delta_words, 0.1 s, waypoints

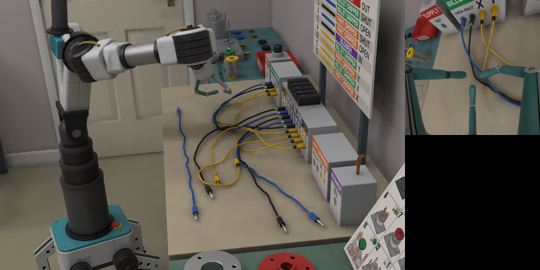R 32 816 1986, 44 76 47, -25 61 -75, 30, tips 0 -21 167, 18 11 167, -18 11 168. Base. Camera 877, -3 45 89, 100 6 0

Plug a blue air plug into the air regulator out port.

R left 76 down 13 near 33 tipnear 1 ccw 16 tipleft 7 close 1t500501500i500500500m501499500 B500500500
